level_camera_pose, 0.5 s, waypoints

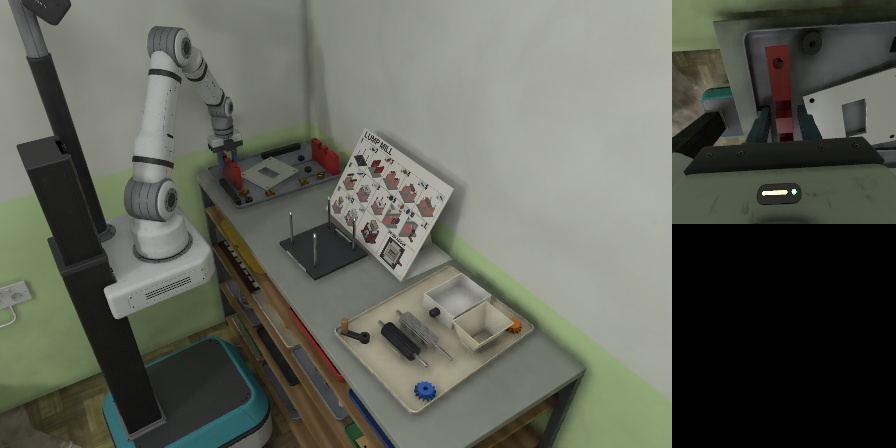R -388 952 1634, 0 100 0, 84 0 55, 38. Base. Camera 1018, 0 60 80, 100 0 0
R403738659500600500584500555038 B500500500

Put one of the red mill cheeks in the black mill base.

R403738659500600500584500555000
